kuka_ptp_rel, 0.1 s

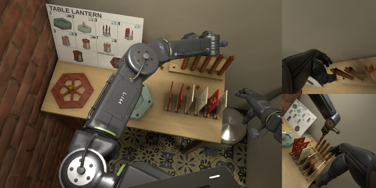R joints 112 53 -131 127 45 -30 71, 464 -113 309, 3 18 -98, 84 53 12, 81, tips 13 -10 103, 18 89 104, 3 90 105, -11 90 102, -24 88 86. L joints 84 9 -113 53 61 -72 103, 671 131 209, -1 0 -100, -69 -73 1, 30, tips 13 -18 104, 20 -61 106, 5 -61 106, -8 -34 55, -18 -33 50. Torso joints 878. Base. Camera 117 97 1063, 31 15 -94, 42 -91 0

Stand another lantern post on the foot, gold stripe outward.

L: PTP_REL {A1 -0.73, A2 -0.42, A3 0.09, A4 -0.93, A5 -0.35, A6 0.42, A7 -0.06}
L: GRIP(30.0)
